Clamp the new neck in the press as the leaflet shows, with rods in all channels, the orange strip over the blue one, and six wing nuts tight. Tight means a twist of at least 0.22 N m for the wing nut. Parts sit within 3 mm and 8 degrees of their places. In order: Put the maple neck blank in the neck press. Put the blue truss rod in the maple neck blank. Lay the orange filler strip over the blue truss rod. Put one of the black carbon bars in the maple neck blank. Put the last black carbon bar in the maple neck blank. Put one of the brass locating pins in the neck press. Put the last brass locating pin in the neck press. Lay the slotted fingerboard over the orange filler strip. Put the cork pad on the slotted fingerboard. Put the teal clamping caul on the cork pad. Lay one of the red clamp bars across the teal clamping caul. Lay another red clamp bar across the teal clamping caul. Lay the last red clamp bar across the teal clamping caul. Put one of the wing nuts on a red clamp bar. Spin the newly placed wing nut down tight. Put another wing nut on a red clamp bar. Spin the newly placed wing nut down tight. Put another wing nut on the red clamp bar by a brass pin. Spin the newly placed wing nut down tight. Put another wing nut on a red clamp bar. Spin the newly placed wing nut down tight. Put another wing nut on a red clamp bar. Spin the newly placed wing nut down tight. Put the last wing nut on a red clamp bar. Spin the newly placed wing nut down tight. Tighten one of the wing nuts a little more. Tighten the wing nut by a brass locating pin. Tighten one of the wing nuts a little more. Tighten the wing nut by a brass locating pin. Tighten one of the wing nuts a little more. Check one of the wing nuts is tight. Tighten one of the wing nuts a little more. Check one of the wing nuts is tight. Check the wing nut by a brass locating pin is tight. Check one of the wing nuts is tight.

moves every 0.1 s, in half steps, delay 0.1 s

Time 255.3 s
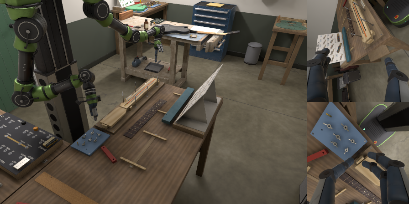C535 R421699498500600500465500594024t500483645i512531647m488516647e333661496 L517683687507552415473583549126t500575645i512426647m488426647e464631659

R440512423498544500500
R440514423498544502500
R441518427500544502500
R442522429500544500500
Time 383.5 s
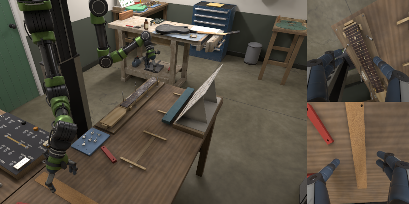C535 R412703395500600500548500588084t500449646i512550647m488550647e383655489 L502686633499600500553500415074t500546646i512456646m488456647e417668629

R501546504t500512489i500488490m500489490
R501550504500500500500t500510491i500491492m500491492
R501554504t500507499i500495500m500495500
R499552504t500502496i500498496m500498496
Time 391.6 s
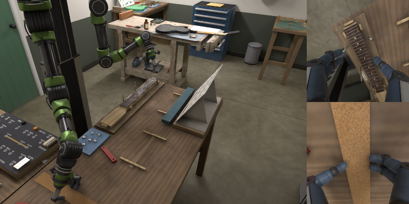C535 R411730396500600500548500588045t500469629i512531630m488531630e384654488 L502686633499600499553500415074t500546646i512456646m488456647e417668629

R498480502i500497500m500497500
R500484502t500505498i500496500m500496500
Rt500506498
Ri500495499m500495499
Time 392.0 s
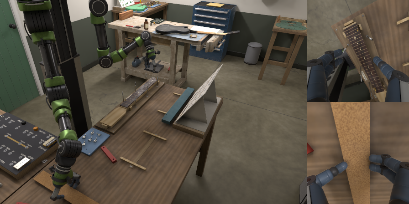C535 R411727396500600500548500588045t500469629i512531631m488531631e383655488 L501686633499600500553500415074t500546646i512456646m488456647e417668629

Rt500507497i500494498m500494498
hold
Rt500508497i500493498m500493498
hold
Rt500509496m500492497
R498494502t500510496i500492497
R498490502t500511496i500491497m500491497
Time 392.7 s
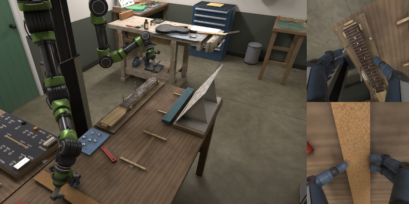C535 R411727396500600500548500588045t500469629i512531631m488531631e384654488 L502686633499600500553500415074t500546646i512456646m488456647e417668629

R498486502
R500486502t500510496
R500486500i500492497m500492497
R500488500
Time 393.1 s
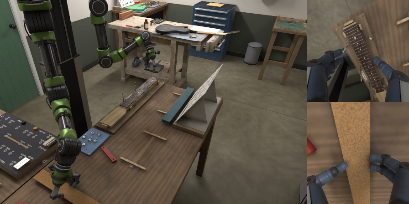C535 R411725396500600500548500588045t500469629i512531631m488531631e383655489 L502686633499600500553500415074t500546646i512456646m488456647e417668629

hold
R500494502
hold
hold
hold
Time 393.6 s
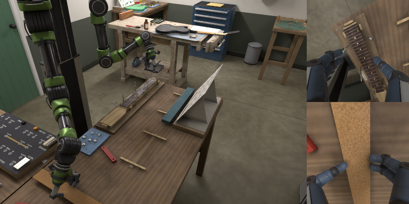C535 R411724396500600500548500588045t500469629i512531631m488531631e383655489 L502686633499600500553500415074t500546646i512456646m488456647e417668629

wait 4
R499484504500498500500
R501466506500496500500
R505442513500494500500
R508428520500492500500
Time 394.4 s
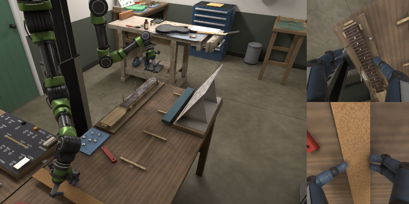C535 R412721396500600500546500589045t500469629i512531631m488531631e383655489 L502686633499600500553500415074t500546646i512456646m488456647e417668629

R510424529500488500500
R512430538500482500500
R516438549500478500500t500509497i500492498
R515448559500478500500
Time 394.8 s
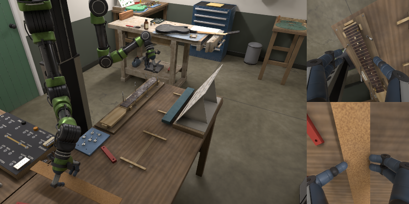C535 R414709401500600500539500592045t500469629i512531631m488531631e382657494 L502686633499600500553500415074t500546646i512456646m488456647e417668629

R517454568500476498500
R518458572500476498500
R520466574502476500500
R520474574502476500500
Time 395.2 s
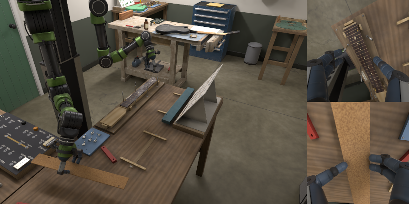C535 R417701412500600499526500596045t500469629i512531631m488531631e380661502 L502686633499600500553500415074t500546646i512456646m488456647e417668629

R520482572502478500500
R521488570500478498500
R519490568500476500500
R517490568500476500500
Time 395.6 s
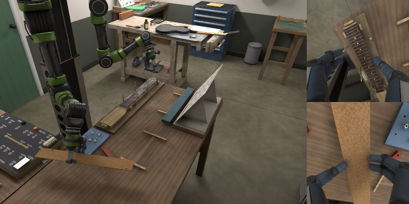C535 R420698424500600500513500599045t500469629i512531631m488531631e377664510 L502686633499600500553500415074t500546646i512456646m488456647e417668629

R517490568500476500500
R517490570500476498500
R517490570502476498500
R517492570502476500500
